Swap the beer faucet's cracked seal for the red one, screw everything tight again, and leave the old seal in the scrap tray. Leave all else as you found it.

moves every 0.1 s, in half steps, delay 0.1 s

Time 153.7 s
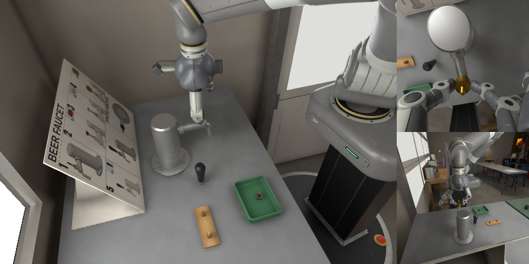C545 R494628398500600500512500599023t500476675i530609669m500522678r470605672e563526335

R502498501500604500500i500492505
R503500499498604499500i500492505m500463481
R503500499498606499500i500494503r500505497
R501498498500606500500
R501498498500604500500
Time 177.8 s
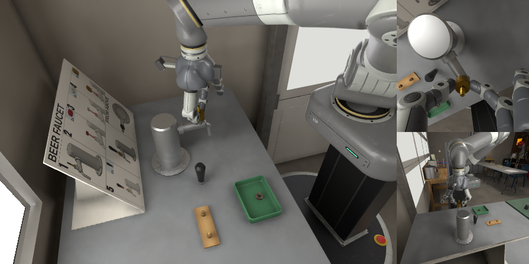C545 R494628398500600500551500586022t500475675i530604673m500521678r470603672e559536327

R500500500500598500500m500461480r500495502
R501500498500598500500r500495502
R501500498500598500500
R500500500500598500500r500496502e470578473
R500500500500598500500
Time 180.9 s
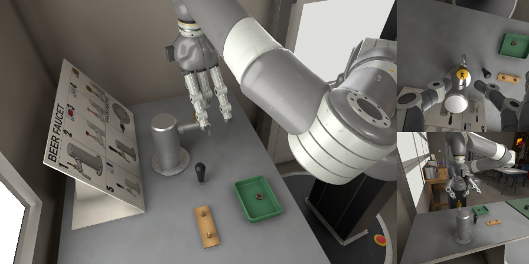C545 R494613397500600500551500414042t500467676i530619662m500532678r470621660e545567316

R499494495501400498500r500503497
R499496495500394500500i500503497r500503497
R500496493500394500500i500505496r500505496
R501498494500394500500
R501498494502394501500i500503497r500503497
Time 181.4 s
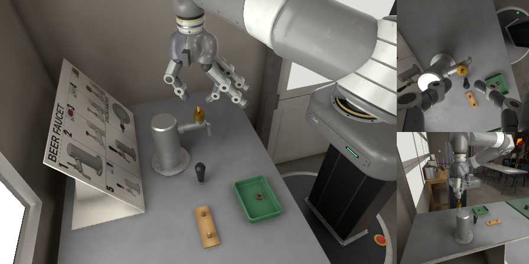C545 R494612396501600500599499487042t500467676i530623658m500532678r470624658e554550319

R499498495501392503500
R500498493500392500500
R500496493500394500500
R501496494500394500500
R501498494500394500500
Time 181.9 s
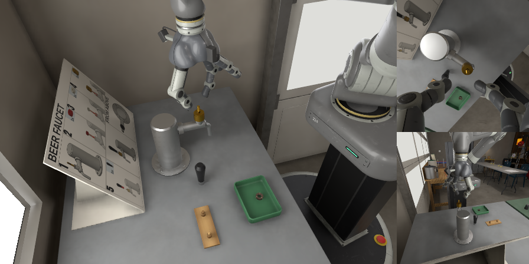C545 R494612394501600500561500579042t500467676i530625657m500532678r470625656e567528331

R499498495502394501500
R499498495501394503500
R501498494500392500500
R501496494500392500500
R499496495500394500500
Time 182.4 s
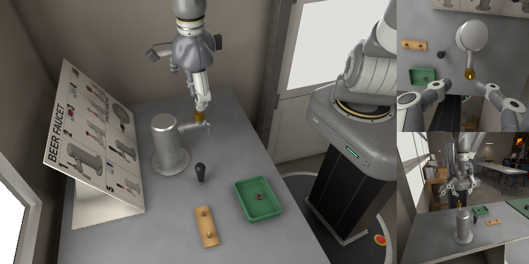C545 R494611393500600500463500593042t500467676i530625657m500532678r470625656e578510352

R500498493500394500500
R499498495500394500500
R500498496500394500500
R501498494500394500500
R501500491500396500500
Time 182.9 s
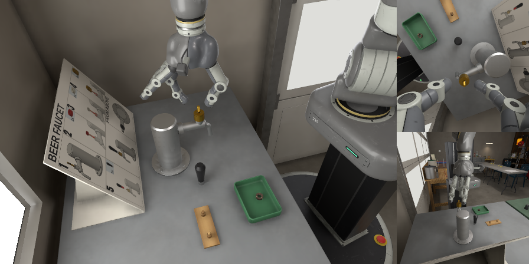C545 R494611391500600500401500515042t500467676i530625657m500532678r470625656e583502375

R499510486500410500500
R500524477500426500500e491504488
R499546462500450500500
R498564452500472500500
R498578445500488500500
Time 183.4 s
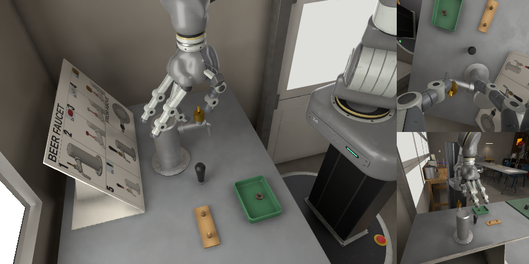C545 R494620382500600500415500447042t500467676i530625657m500532678r470625656e579503373

R499582443
R501578452
R501570463
R499554478
R499536490
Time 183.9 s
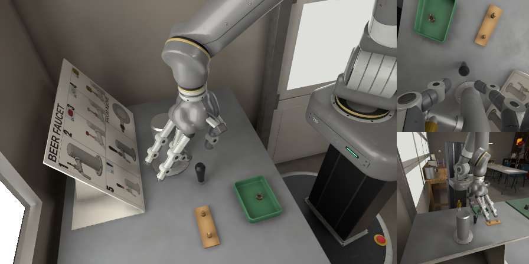C545 R493640371501600500416501445042t500467676i530625657m500532678r470625656e569509360

R499518497
R501504498499500502500
hold
hold
R500508500e497506489
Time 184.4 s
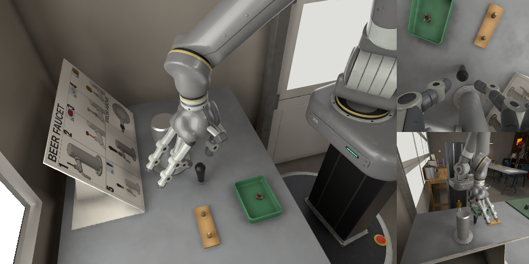C545 R493642370500600500416500445042t500467676i530625657m500532678r470625656e568510359

R500516500
R500524500
R500532500
R500536500
R501536498
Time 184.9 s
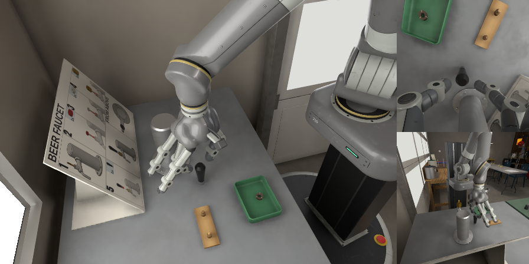C545 R493650370500600500416500445042t500467676i530625657m500532678r470625656e564513355

R500530500
R502522501
R500514500
R500508500
hold
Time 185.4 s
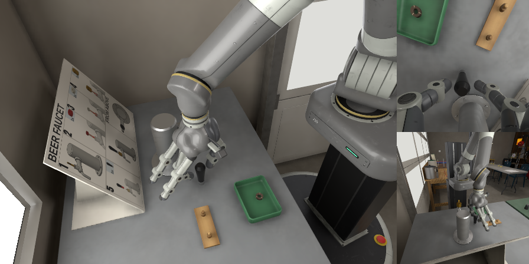C545 R493655370500600500416500445042t500467676i530625657m500532678r470625656e560515354

hold
hold
Rt500508500m500491500
Rt500511500m500487500
Rt500511500m500488500
Rt500504499i500499501m500493498r500498501
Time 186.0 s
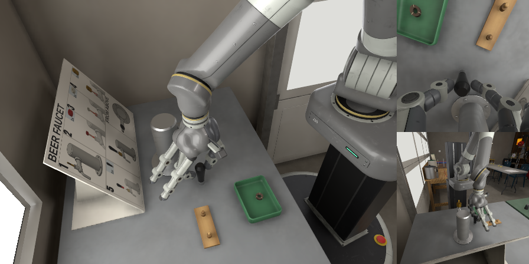C545 R493655370500600500416500445024t500475676i530625657m500522679r470625656e560515354

Rt500514495i500494505m500478490r500494505
Rt500524489i500493506m500463480r500493506
R500498500t500528487i500492506m500459477r500492506
R500494500t500530486i500492506m500457475r500492506
R500488500t500531485i500492506m500455473r500492506
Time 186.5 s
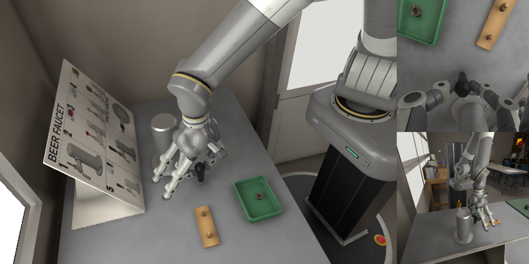C545 R493655370500600500416500445020t500477675i530616664m500520677r470615664e561515354

R500482500t500531485i500492505m500453472r500492505
R500476500i500492505r500492505
R500470500i500492505r500492505
R500472500i500492505r500492505
R501476498i500492505r500492504
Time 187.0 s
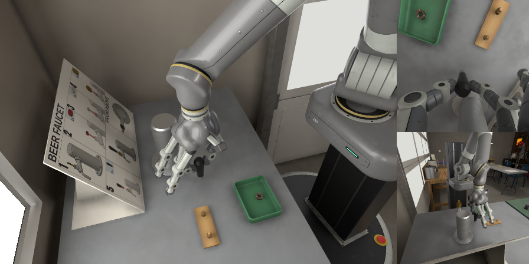C545 R493648370500600500416499445020t500477675i530603672m500520677r470603672e565512357

R500486500i500493503m500454473r500492504
hold
R500498500
Ri500498501r500498501
hold
R501490503500492500500
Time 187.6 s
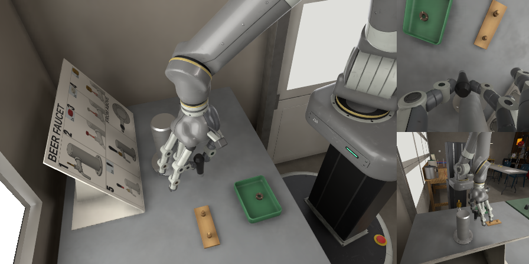C545 R493646370500600500416500445020t500477674i530596676m500520677r470596676e566511357

R500474507500476500500
R501450514500456500500e525478536
R499428521500436500500
R501410526500422500500
R500400531503412499500
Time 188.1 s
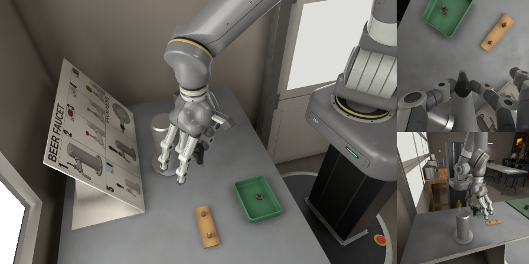C545 R494633374499600499444499417020t500477674i530595676m500520677r470595676e575504371

R500396531503408499500
R499396529501408498500
R500406535501408498500
R500422542501412498500
R501442549503416499500
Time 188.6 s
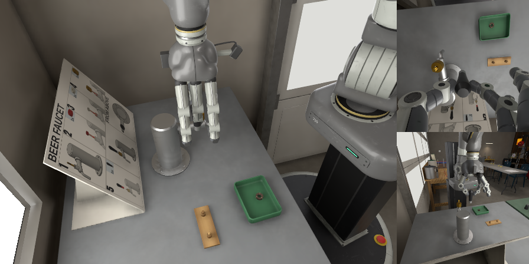C545 R494609382499600499519499402020t500477674i530595676m500520677r470595676e585500387

R500468558503422499500
R502492559501432498500
R501514549501452498500
R501524533501470498500
R501522514502486501500
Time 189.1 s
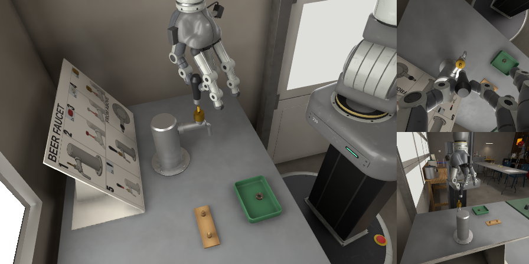C545 R494602396500600499576500435020t500477674i530595676m500520677r470595676e587500391

R500514504
R500506500500500500500
hold
hold
hold
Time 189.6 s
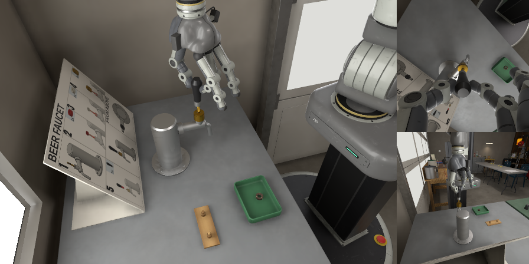C545 R494605398500600500580500440020t500477674i530595676m500520677r470595676e586500390

R502500501
R502502501
R502506501
R500508500
R500510500
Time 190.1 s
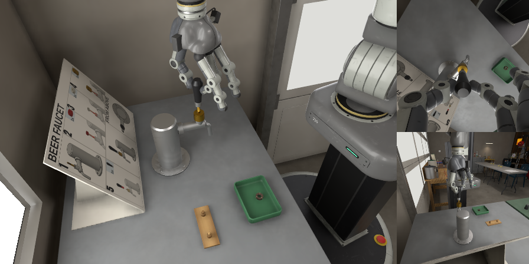C545 R494607398500600500580500440020t500477674i530595676m500520677r470595676e586500390

R500510500
R500508500
R500508500
R500506500
R500504500
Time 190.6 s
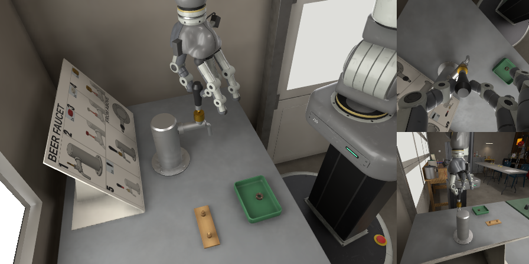C545 R494609398500600500580500440020t500477675i530595676m500520677r470595676e584500389

hold
hold
R503502499502508501500
R503502499502518501500
R501502498500534500500
R501502498500550500500
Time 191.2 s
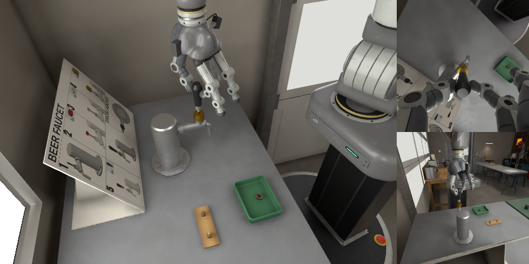C545 R494609398500600500574500433020t500477675i530595676m500520677r470595676e584500389

R501502498500572500500
R501502498500590500500
R501502498500596500500
R501502498500598500500e501500491
R499502497500598500500
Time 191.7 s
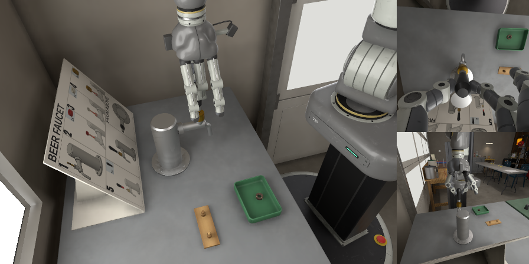C545 R494609398500600500507500400020t500477675i530595676m500520677r470595676e584500388

R499502497502598501500
R499502497500598500500
R498502499500596500500
R498502499500596500500
R498502499500598500500
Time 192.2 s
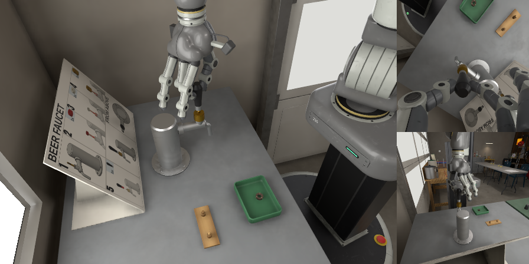C545 R494609398500600500424500435020t500477675i530595676m500520677r470595676e584500387

R498502499500598500500e496502484
R498502499500596500500
R498502499500596500500
R497502501500598500500
R497502501500600500500
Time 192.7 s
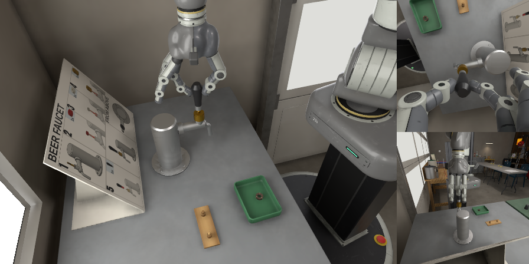C545 R494609398500600500401500512020t500477675i530595676m500520677r470595676e584500384

R497502501500602500500
R497502501498602499500e492506467
R497502501500602500500
R497502501500604500500
R499502502500606500500e485514432
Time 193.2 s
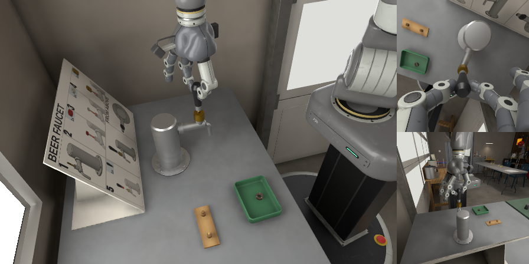C545 R494609398500600500463500593020t500477675i530595676m500520677r470595676e582502376

R499502502500608500500
R499502502500608500500
R499502502500606500500
R499502502500606500500
R501502503500608500500
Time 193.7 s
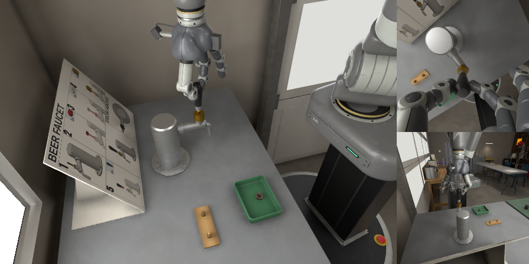C545 R494609398500600500560500580020t500477675i530595676m500520677r470595676e576511352

R501502503500608500500
R502502501500606500500
R502502501500606500500e461568430
R502502501500606500500
R502502501500606500500
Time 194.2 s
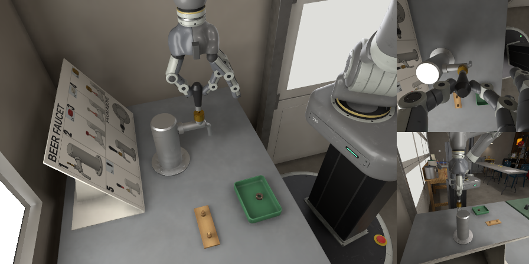C545 R494609398500600500600500491020t500477675i530595676m500520677r470595676e565529330

R502502501500606500500
R500502500500578500500
R500502500500536500500
hold
hold
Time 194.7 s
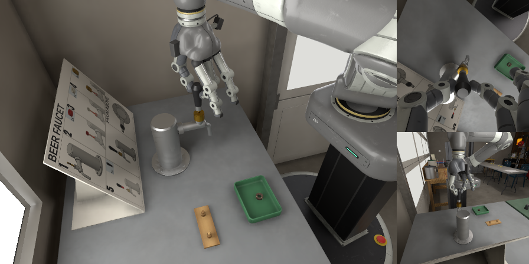C545 R494609398500600500572500431020t500477675i530595676m500520677r470595676e558542323

Rt500523490m500466484
R502502501500498500500t500507498m500489497
R502502501500496500500t500499500m500501500
R502502501500490500500t500498500m500502500
R500504500500472500500t500497500m500503500e516476512
R500502500500448500500t500496500i500502499m500504500r500502499
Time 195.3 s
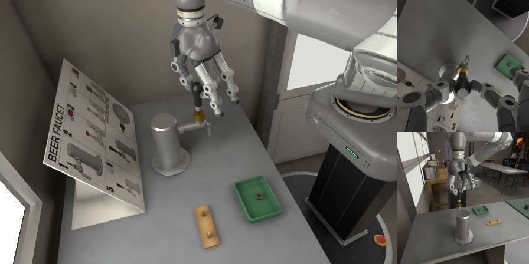C545 R494609398500600500575500433024t500475675i530595676m500523677r470595676e558541323

R500498500500422500500t500494500i500515492m500506500r500515492
R500498500500402500500t500496500i500520489r500520489
R500498500502394501500t500498501i500520488r500519488
R500498500501394503500t500499501i500515489r500515489e546426567
R500498500499394502500i500510492r500510492
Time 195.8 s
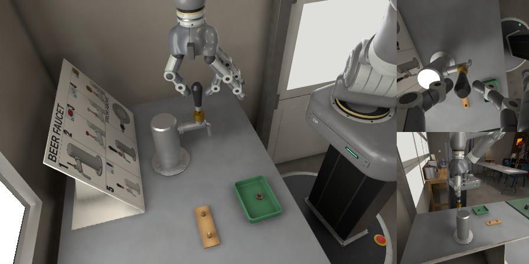C545 R494610398500600500599500514036t500469675i530616664m500529678r470615665e570520338

R499498502500394500500r500507494
R499500502500394500500i500505496m500500501
R499500497500394500500e533450592
R500498500500396500500
R499498502500396500500i500502498
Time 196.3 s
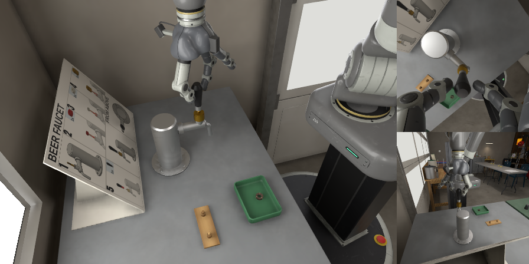C545 R494609398501600500548500588037t500469676i530623659m500529678r470624657e578508358

R498498499499394502500
R498498499499394502500
R500498500502396501500i500503497
R500500500502396501500
R501500498500396500500
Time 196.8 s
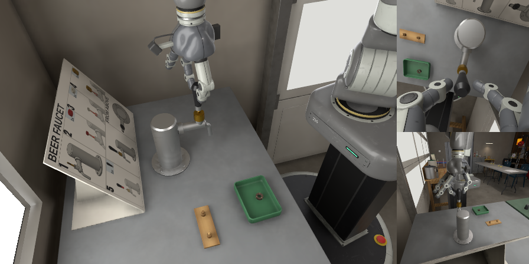C545 R494609398500600500451500587037t500469676i530623659m500529678r470624657e583501379

R500500500500398500500
R500500500500400500500
R500500500501400498500
R500498500501400498500
R500498500500402500500
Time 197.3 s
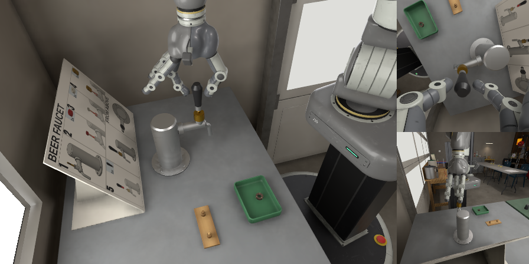C545 R494609398500600500400500497037t500469676i530622659m500529678r470624657e584500385

R500500500500404500500
R500500500500404500500
R500500500500404500500
R502498501500404500500
R502500501500404500500
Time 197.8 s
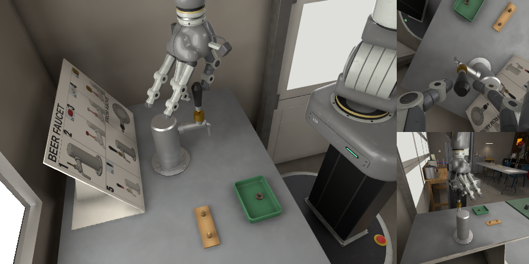C545 R494609398500600500443500418037t500469676i530622659m500529678r470624657e584500388

R501500498500404500500
R501500498502404501500
R500498500502404501500
R500498500500404500500
R500500500501404498500
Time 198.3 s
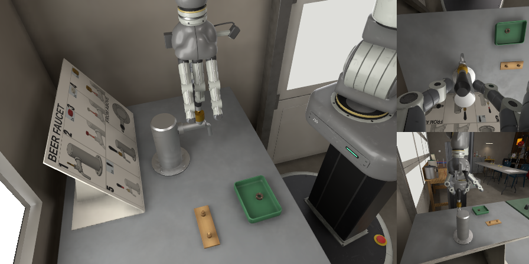C545 R494609398499600500532500405037t500469676i530622659m500529678r470624657e585500389

R500500500501404498500
R500500500500428500500
R500500500500468500500
hold
hold
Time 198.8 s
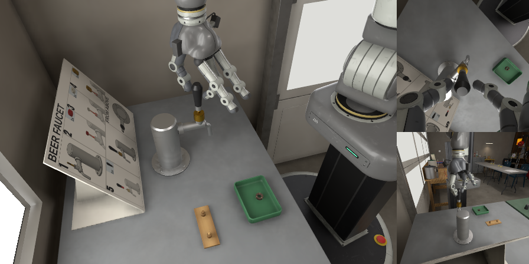C545 R494609398500600500580500440037t500469676i530622659m500529678r470624657e585500389

R499500502t500505500i500502498m500494500
Rm500496500
R500500500500502500500t500509497i500501499m500485495r500497502
Rt500503500i500503497m500496500r500501500
R500500500500502500500m500501500
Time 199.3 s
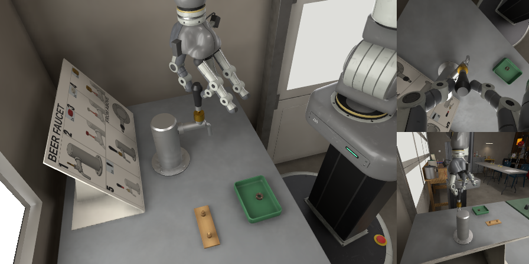C545 R494609398500600500580500440024t500474675i530621660m500522677r470623658e584500389

R500498500500508500500t500512496i500502499m500482493r500498502
R500500500500524500500t500525489i500498501m500463481r500493506
R500500500500542500500t500533483i500494505m500452471r500493506
R500498500500568500500t500532484i500492506r500492506
R498498499499588502500t500532484i500492506m500453472r500492506e500500493
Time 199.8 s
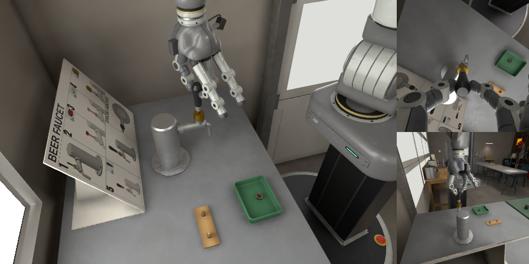C545 R494609398500600500562500422020t500477675i530618663m500520677r470618662e584500389

R498498499499596502500i500492506r500492506
R498498499500598500500i500492505r500492505
R498498499500596500500i500492505r500492505
R498498499500596500500i500495503r500492505
R498498499500598500500i500494503r500492505
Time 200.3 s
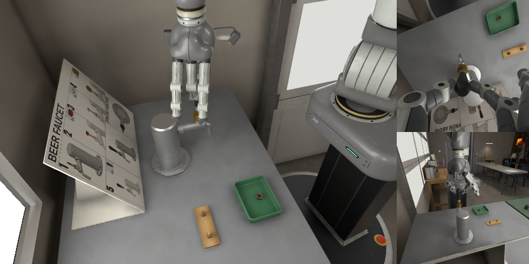C545 R494609398500600500467500406020t500477674i530605672m500520677r470605671e584500387

R498498499500598500500
R498498499500596500500
R498498499500596500500i500496502
R498498499500598500500i500496502r500499500e499502490
R498498499500598500500
